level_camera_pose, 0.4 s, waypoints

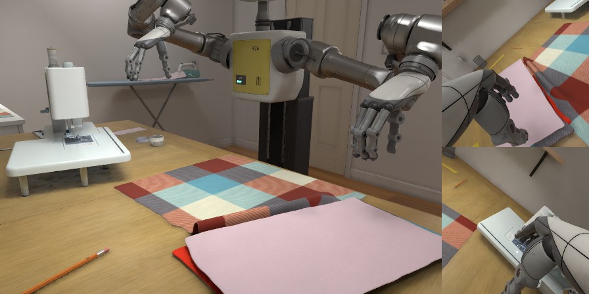R -210 54 1051, 0 100 0, -77 0 -64, 104, tips 9 -10 133, 25 112 135, 7 113 135, -11 113 131. L 298 171 625, -1 100 1, 88 1 47, 64, tips 12 -11 134, 25 -91 136, 6 -91 135, -11 -92 131. Camera 324, 0 26 97, 100 0 0
R448514513500600500423500436104t500500500i500500500m500500500r500500500 L575543406499600501588501547064t500500500i500500500m500500500r500500500

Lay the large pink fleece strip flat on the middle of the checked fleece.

R447514513500600500423500436104 L579565395499600500590501544064t500501500m500499500
